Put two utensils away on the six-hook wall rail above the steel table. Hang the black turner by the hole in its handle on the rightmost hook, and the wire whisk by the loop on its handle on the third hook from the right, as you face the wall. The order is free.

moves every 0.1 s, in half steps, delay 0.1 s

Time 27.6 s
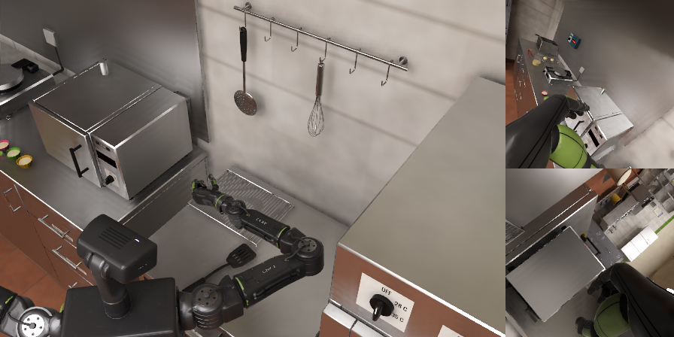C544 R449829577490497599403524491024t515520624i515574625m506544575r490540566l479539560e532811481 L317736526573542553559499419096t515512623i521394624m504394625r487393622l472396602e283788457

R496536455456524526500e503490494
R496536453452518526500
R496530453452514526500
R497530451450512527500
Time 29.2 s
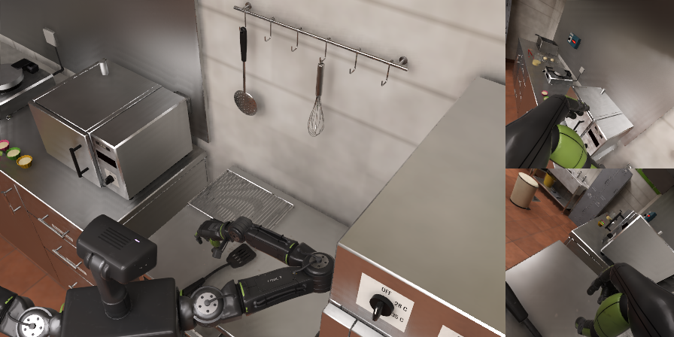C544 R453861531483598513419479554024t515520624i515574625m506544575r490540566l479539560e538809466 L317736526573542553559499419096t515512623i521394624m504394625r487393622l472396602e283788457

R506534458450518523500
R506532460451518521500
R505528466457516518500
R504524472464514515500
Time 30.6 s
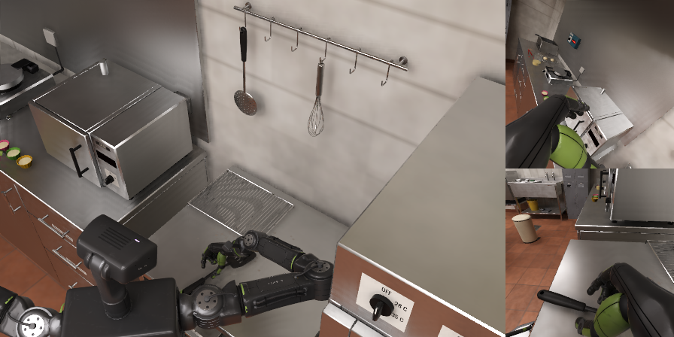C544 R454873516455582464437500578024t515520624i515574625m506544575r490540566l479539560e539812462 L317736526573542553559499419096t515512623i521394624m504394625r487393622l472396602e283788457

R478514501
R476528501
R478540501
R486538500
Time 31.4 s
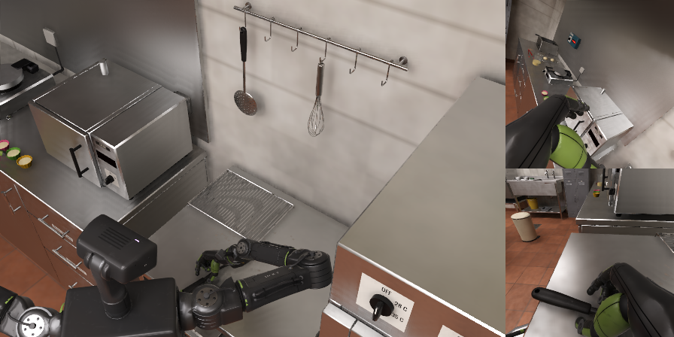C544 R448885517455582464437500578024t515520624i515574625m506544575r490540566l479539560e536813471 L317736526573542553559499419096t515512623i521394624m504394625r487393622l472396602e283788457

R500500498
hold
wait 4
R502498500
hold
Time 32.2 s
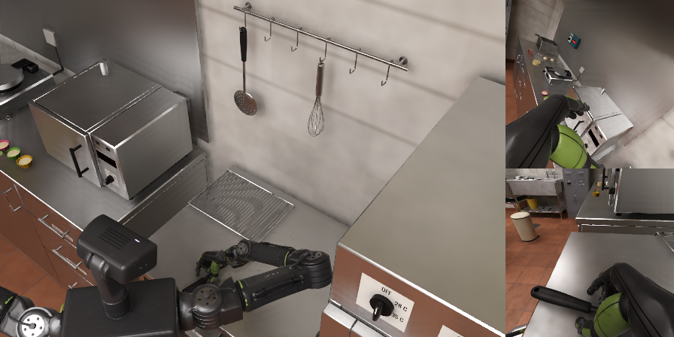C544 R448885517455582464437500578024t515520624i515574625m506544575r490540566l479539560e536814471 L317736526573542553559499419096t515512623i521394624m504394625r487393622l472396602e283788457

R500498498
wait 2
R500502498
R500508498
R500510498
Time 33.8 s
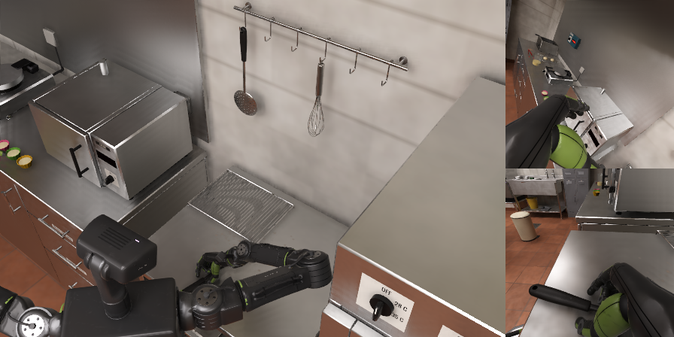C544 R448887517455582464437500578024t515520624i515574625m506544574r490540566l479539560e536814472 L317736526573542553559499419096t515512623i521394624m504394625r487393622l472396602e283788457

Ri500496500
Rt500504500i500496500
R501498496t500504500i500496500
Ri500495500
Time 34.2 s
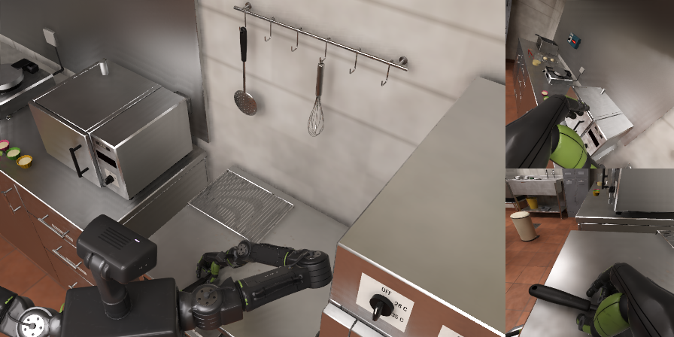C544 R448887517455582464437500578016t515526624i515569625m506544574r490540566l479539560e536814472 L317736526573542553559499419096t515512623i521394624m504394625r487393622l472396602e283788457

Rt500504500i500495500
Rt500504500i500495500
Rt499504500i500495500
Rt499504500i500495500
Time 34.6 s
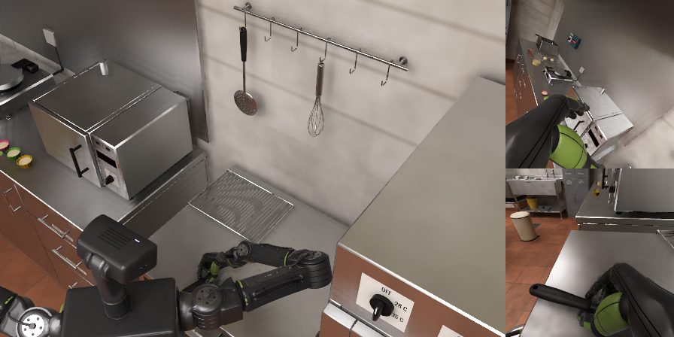C544 R448887517455582464437500578009t516530624i515563625m506544574r490540566l479539560e536814472 L317736526573542553559499419096t515512623i521394624m504394625r487393622l472396602e283788457

Rt499502500i500495500
Rt501511496i502488496m500500499r500500499l500500499
Rt502524490i504476489m500500497r500500497l500500497
Ri504478490
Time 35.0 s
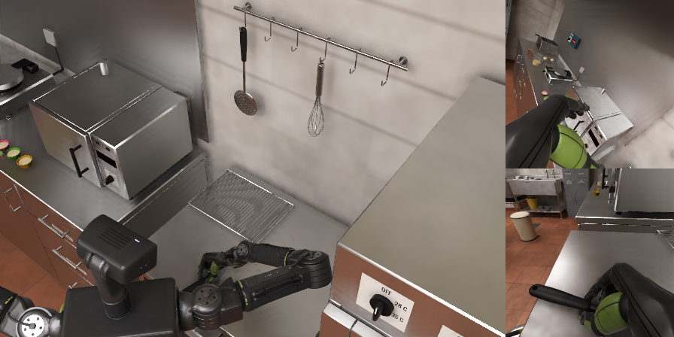C544 R448887517455582464437500578006t515532624i516560626m506544574r490540566l479539559e536814472 L317736526573542553559499419096t515512623i521394624m504394625r487393622l472396602e283788457

Rt501519494i499484493m500500497r500500497l501500497
Rt500523492i497481492m500500497r500500497l501501498
Rt504522492i503481492m500500497r500500497l501501498
Rt503517495i502486495m500500497r500500497l500500498
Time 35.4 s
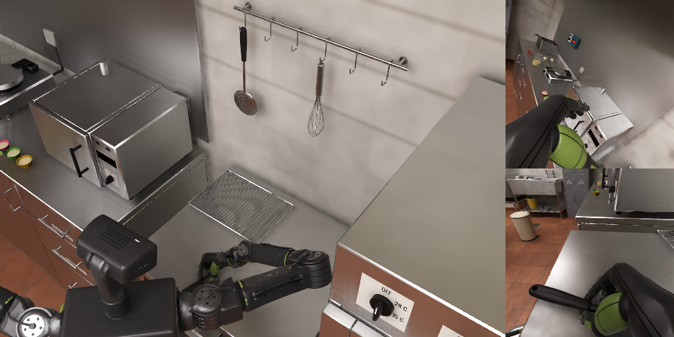C544 R448887517456582464437500578005t515532624i516560625m506544570r490540562l479540555e536814472 L317736526573542553559499419096t515512623i521394624m504394625r487393622l472396602e283788457

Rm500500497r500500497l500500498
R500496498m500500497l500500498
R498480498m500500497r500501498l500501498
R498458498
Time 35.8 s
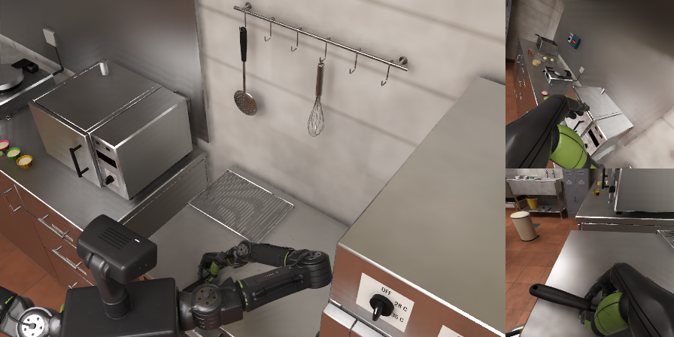C544 R448887517455582464437500578005t515532624i516560625m507544566r491540559l479540553e536814472 L317736526573542553559499419096t515512623i521394624m504394625r487393622l472396602e283788457

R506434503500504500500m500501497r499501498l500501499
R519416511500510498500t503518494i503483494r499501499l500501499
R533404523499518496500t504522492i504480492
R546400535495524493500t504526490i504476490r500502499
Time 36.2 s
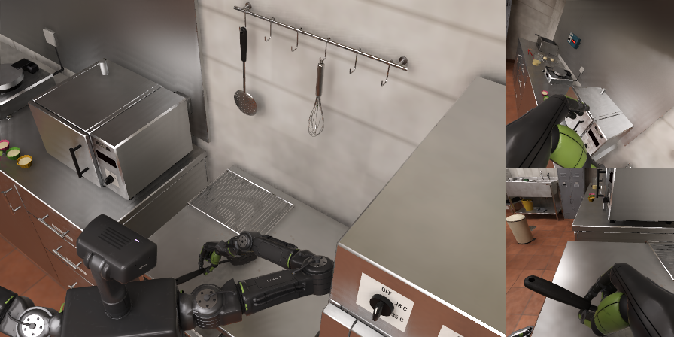C544 R451872519454582466442501581005t515532624i516560625m507545563r490541557l478542551e538812466 L317736526573542553559499419096t515512623i521394624m504394625r487393622l472396602e283788457

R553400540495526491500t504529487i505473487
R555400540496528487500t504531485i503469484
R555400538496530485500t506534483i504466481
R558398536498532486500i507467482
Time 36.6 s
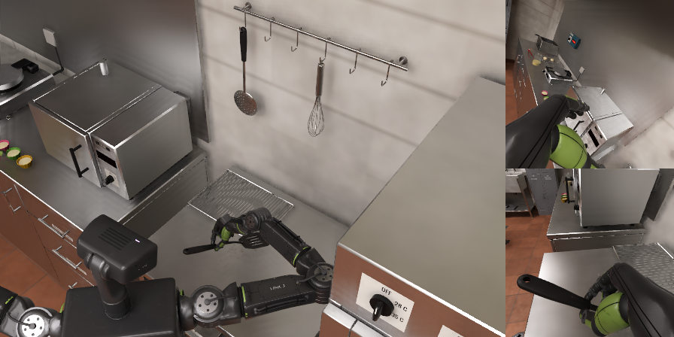C544 R462850528454585473460507591004t514534624i516560625m507545563r490543556l478542551e540811458 L318736526573542553559499419096t515512623i521394624m504394625r487393622l472396602e283788457

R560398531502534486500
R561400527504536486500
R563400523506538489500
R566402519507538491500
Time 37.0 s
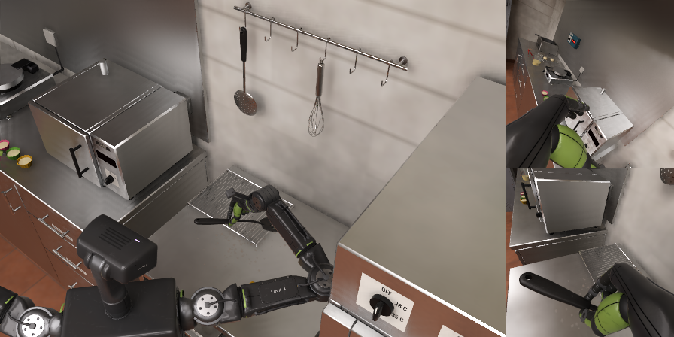C544 R476828535457589487487509599004t515534624i516560625m507545563r490543556l478542551e540809458 L318736526573542553559499419096t515512623i521394624m504394625r487393622l472396602e283788457

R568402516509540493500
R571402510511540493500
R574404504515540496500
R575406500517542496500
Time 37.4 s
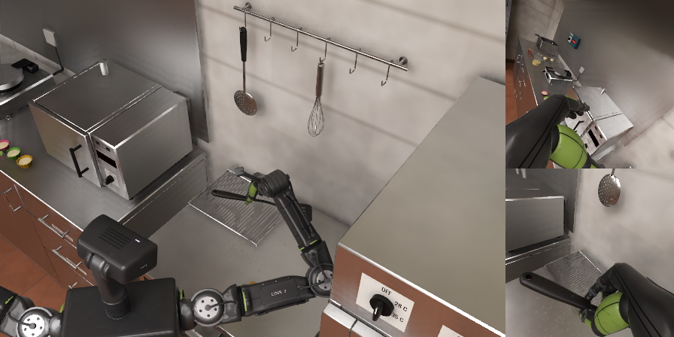C544 R492808539459591506518501598004t515534624i516560625m507545563r490543556l478542551e540807458 L318736526573542553559499419096t515512623i521394624m504394625r487393622l472396602e283788457

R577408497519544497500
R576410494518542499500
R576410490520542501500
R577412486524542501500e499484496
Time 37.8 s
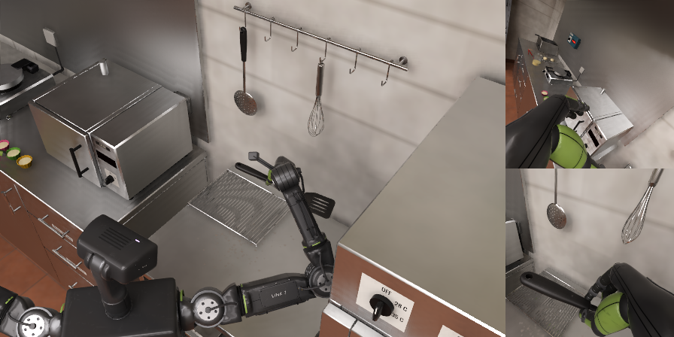C544 R509788539465588531549488587004t515534624i516560625m507545563r490543556l478542551e540805458 L318736526573542553559499419096t515512623i521394624m504394625r487393622l472396602e283788457

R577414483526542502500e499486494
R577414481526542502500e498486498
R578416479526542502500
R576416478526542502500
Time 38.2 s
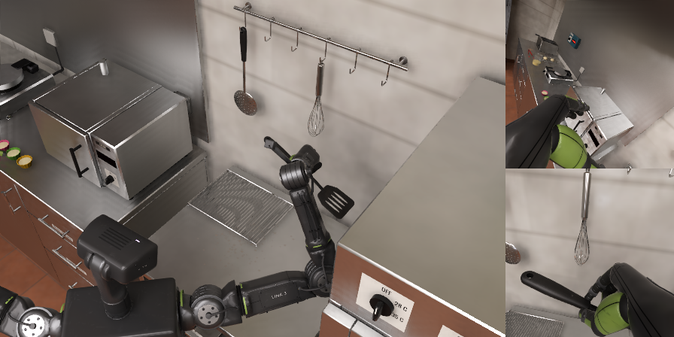C544 R527769537477579557574476563004t515534624i516560625m507545563r490543556l478542551e540802458 L318736526573542553559499419096t515512623i521394624m504394625r487393622l472396602e283788457

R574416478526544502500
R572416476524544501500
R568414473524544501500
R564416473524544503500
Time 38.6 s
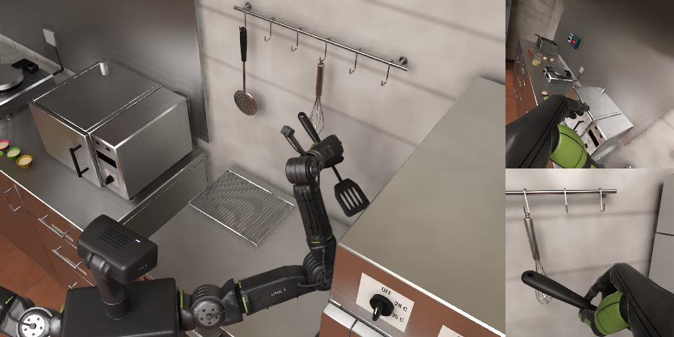C544 R545751533497566575590470531004t516534624i516560625m507545563r490543556l478542551e538797459 L318736526573542553559499419096t515512623i521394624m504394625r487393622l472396602e283788457

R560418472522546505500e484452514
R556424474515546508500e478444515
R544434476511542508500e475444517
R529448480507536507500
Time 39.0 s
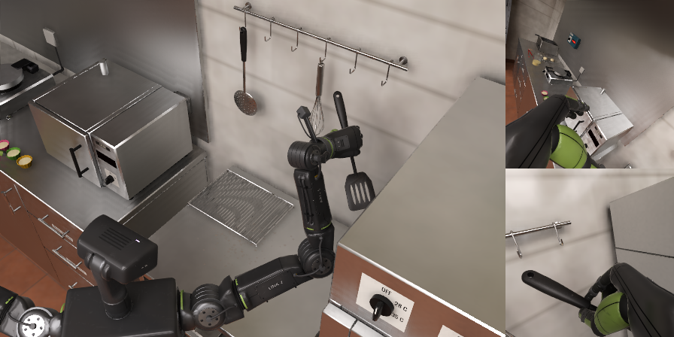C544 R560734527519556581596474496004t516534624i516560625m507545563r490543556l478542551e535786462 L318736526573542553559499419096t515512623i521394624m504394625r487393622l472396602e283788457

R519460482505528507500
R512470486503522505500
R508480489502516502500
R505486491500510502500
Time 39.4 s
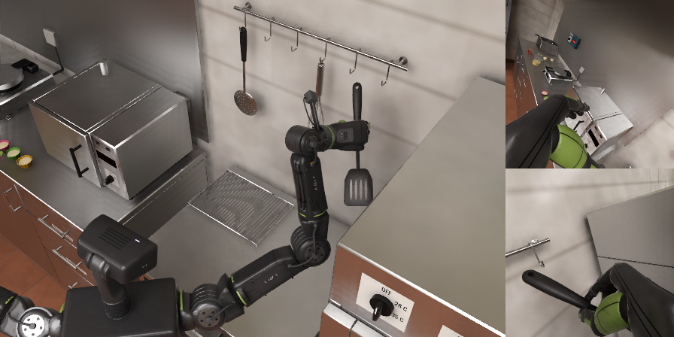C544 R564727523532555578595479476004t516534624i516560625m507545563r490543556l478542551e530778465 L318736526573542553559499419096t515512623i521394624m504394625r487393622l472396602e283788457

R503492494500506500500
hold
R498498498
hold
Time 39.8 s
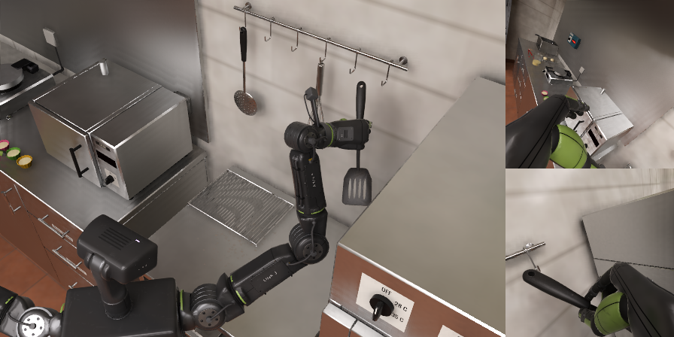C544 R565726523534555576594480472004t516534624i516560625m507545563r490543556l478542551e529776466 L318736526573542553559499419096t515512623i521394624m504394625r487393622l472396602e283788457

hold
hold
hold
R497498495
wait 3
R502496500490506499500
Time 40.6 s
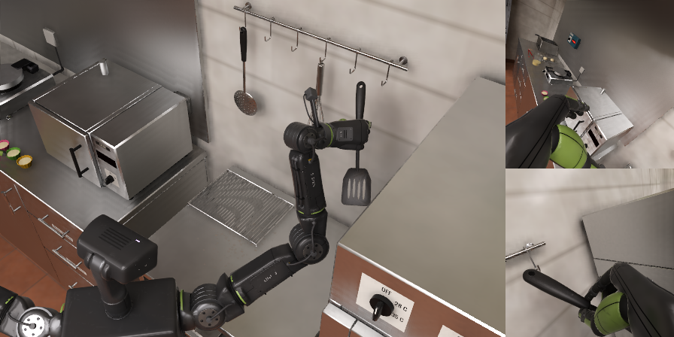C544 R565726523534555576594480472004t516534624i516560625m507545563r490543556l478542551e529776466 L318736526573542553559499419096t515512623i521394624m504394625r487393622l472396602e283788457

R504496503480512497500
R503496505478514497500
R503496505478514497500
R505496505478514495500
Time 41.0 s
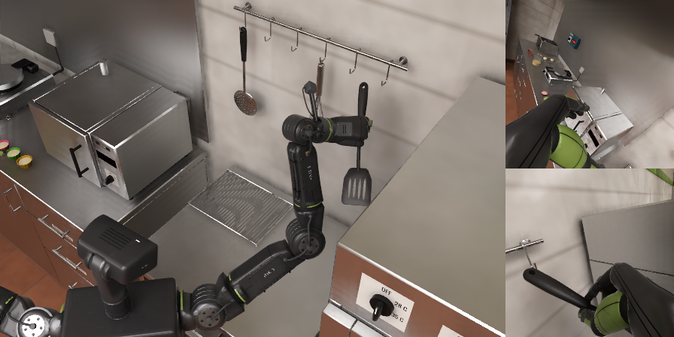C544 R566726523540562567592475468004t516534624i516560625m507545563r490543556l478542551e526772468 L318736526573542553559499419096t515512623i521394624m504394625r487393622l472396602e283788457

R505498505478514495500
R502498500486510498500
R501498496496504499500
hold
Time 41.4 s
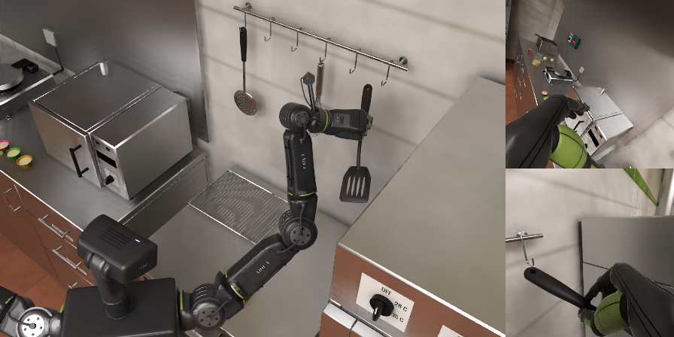C544 R567726525547570553588468464004t517534624i516560625m507545563r490543556l478542551e522768471 L318736526573542553559499419096t515512623i521394624m504394625r487393622l472396602e283788457

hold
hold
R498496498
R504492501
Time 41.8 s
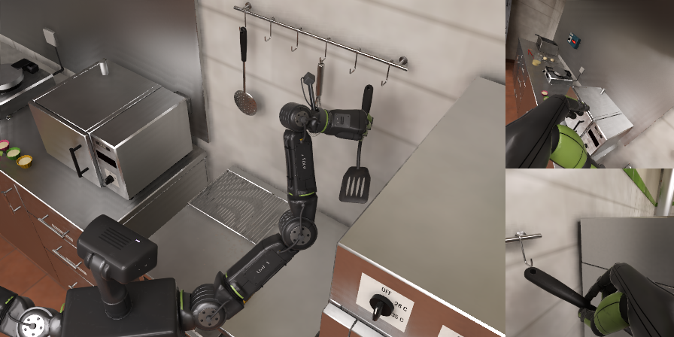C544 R568726524548570553588468464004t517534624i516560625m507545563r490543556l478542551e522768471 L318736526573542553559499419096t515512623i521394624m504394625r487393622l472396602e283788457

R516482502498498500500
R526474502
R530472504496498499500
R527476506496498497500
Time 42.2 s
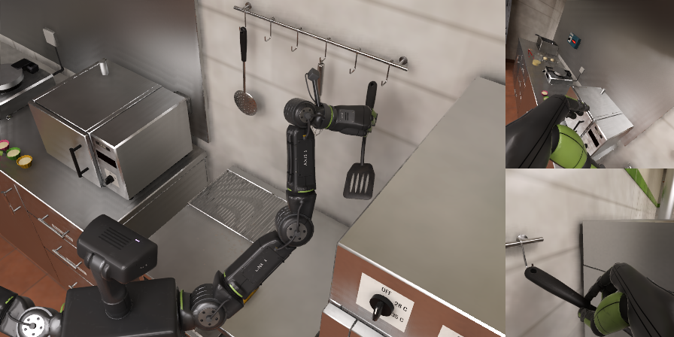C544 R571724525547571553588467465004t517534624i516560625m507545563r490543556l478542551e519764472 L318736526573542553559499419096t515512623i521394624m504394625r487393622l472396602e283788457

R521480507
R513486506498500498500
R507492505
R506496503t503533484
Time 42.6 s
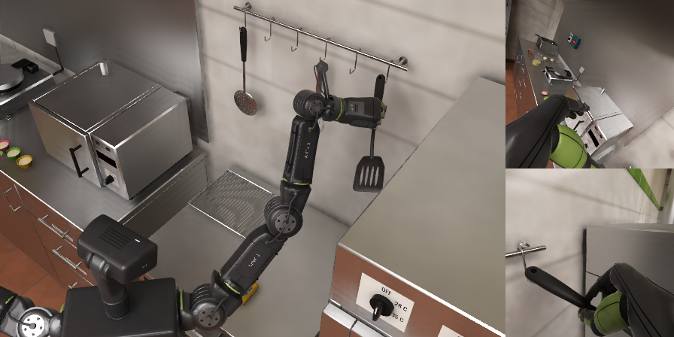C544 R576720528547572552588466467004t517534624i516560625m507545563r490543556l478542551e512759474 L318736526573542553559499419096t515512623i521394624m504394625r487393622l472396602e283788457

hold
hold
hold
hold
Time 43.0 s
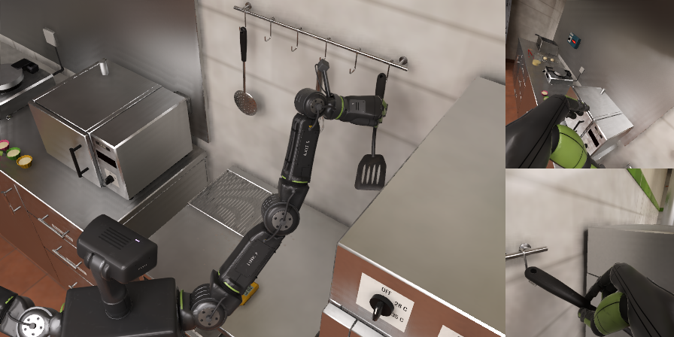C544 R577720528547571551588465467004t517534624i516560625m507545563r490543556l478542551e511758475 L318736526573542553559499419096t515512623i521394624m504394625r487393622l472396602e283788457

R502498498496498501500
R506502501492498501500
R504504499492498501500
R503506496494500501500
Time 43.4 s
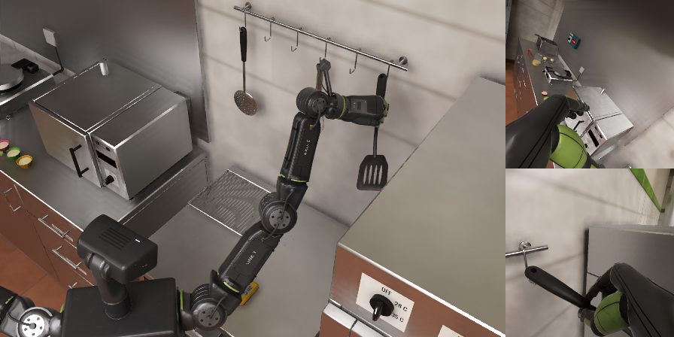C544 R578720529546573550588465469004t517534624i516560625m507545563r490543556l478542551e509757475 L318736526573542553559499419096t515512623i521394624m504394625r487393622l472396602e283788457

R501510494495498503500
R501512492497496508500
R503510492501496510500
R501506494501496508500
